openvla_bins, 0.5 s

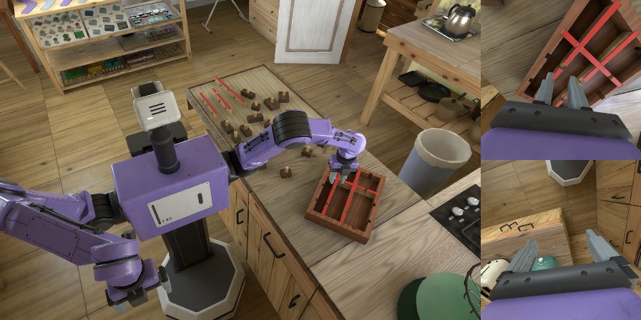R -221 316 694, 0 66 75, 90 -32 28, 94. L 382 76 1181, 1 66 75, 100 0 -1, 30. Base. Camera 1067, 0 -66 -75

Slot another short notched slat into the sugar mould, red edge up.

128 128 128 128 128 128 255 133 111 124 128 82 75 81 128 128 128
